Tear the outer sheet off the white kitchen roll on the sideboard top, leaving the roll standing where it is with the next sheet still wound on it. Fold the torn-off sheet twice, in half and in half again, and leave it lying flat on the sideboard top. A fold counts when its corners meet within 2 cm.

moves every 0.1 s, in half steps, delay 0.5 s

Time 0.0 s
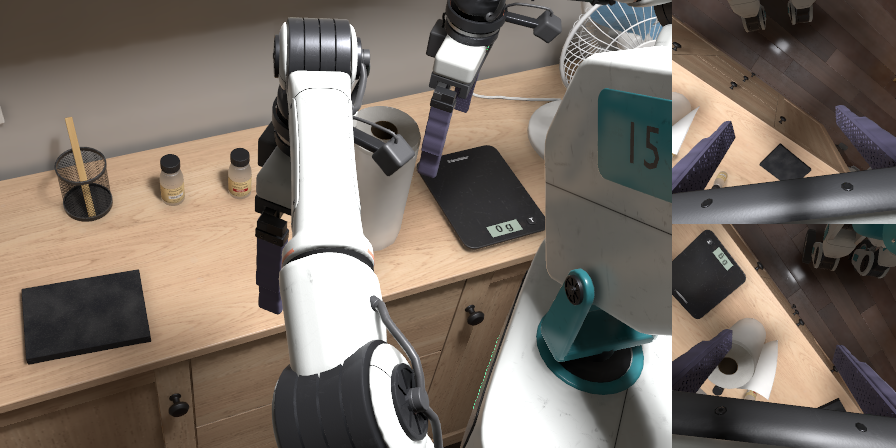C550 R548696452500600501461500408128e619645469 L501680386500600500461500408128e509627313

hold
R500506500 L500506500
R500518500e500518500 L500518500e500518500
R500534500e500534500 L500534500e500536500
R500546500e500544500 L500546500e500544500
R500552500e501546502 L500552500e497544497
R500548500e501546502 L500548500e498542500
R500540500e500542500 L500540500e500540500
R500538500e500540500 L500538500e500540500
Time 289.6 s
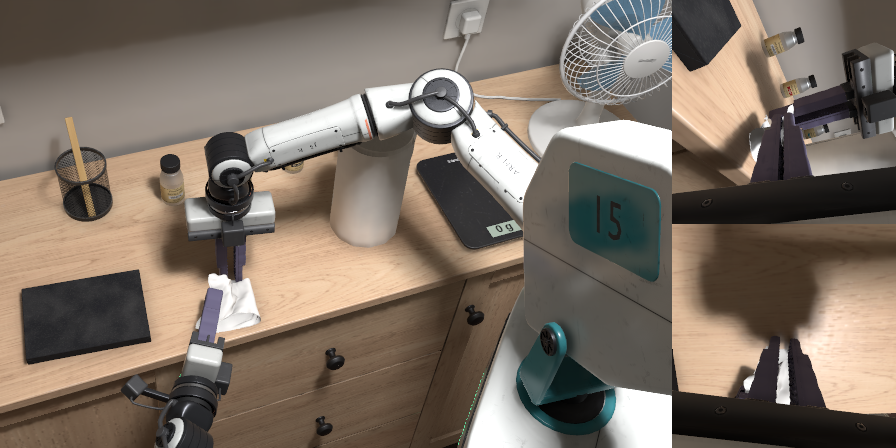C550 R477782454500600500598500521012e548693465 L471775440506510599515402509002e482745304

hold
L498502500
hold
hold
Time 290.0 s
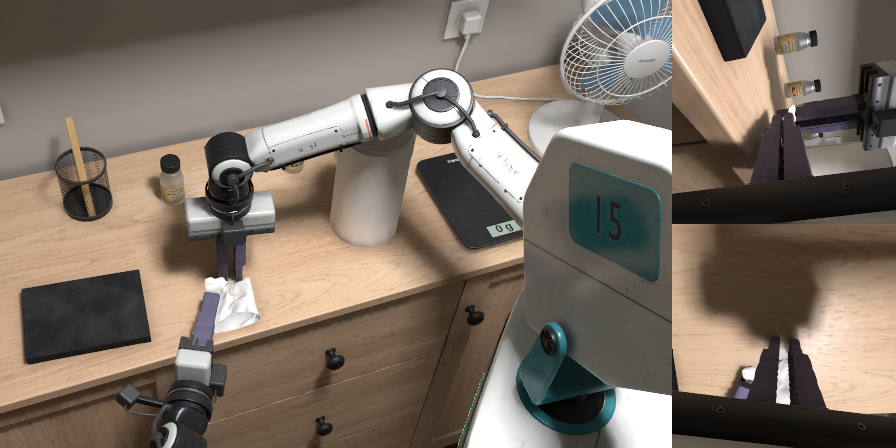C550 R477782454500600500598500521012e548693465 L471778441507509599503400508002e483745306

hold
R500498506
R499488510
R499468512
R499452510500498500506
R502450507500490500500
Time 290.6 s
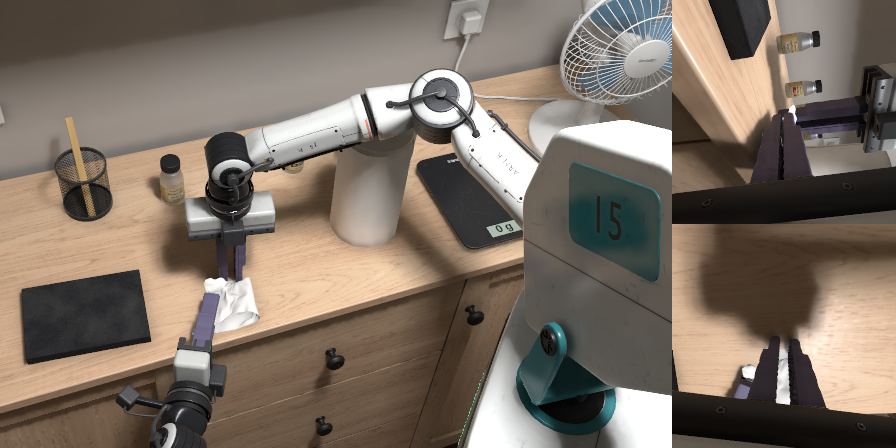C550 R477782454500600500598500521012e548693465 L470778441507509599501400508002e483745306

R508458502500476500512
R515476491500456500500
R518490484500440500507
R519498480500432500500
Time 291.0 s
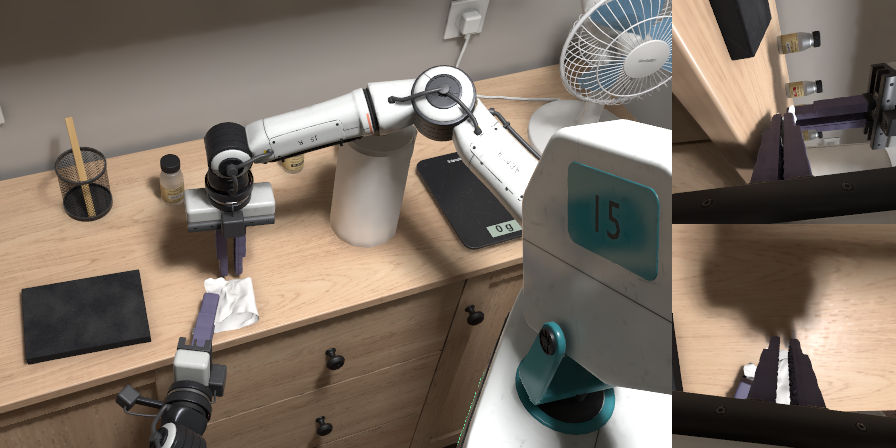C550 R477777456500600500598500521012e548692466 L470778441507509599501400509002e483745306

R518498480500432500506
R518498480500432500500
R519500480500432500506e513496507
R521500481500432500500e513496507
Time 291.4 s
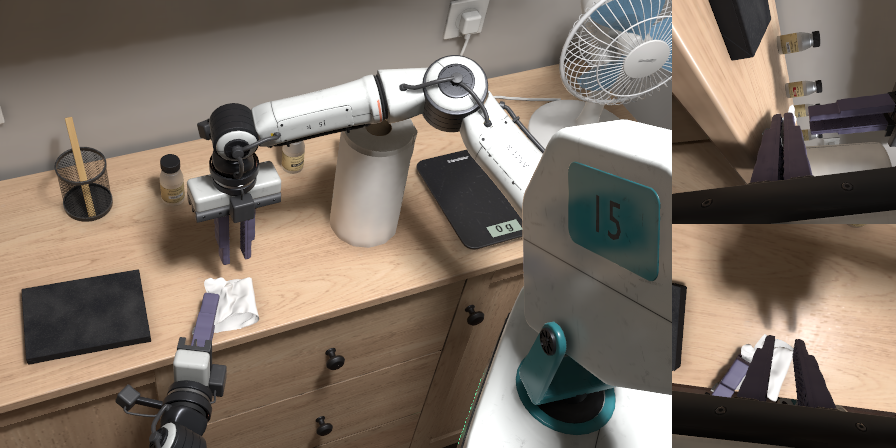C550 R479770455500600500587500550031e552689468 L470778441507509599501400509002e483745306

R519498480498432500506e512502509
R518498480498430500500e510504509
R518500480500432500500e509500506
R517500484500446500500
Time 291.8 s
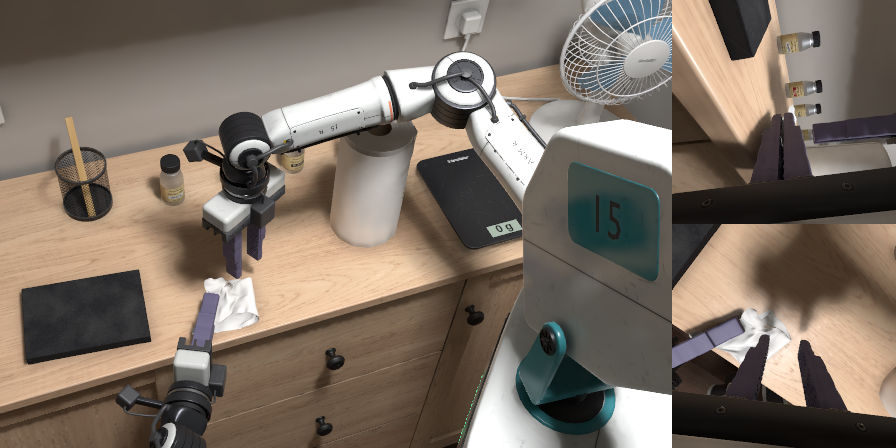C550 R483769451500600501550500587043e555688469 L470778441507509599501400509002e483745306

R511498488500462500500
R506500493500480500500
hold
R500500500
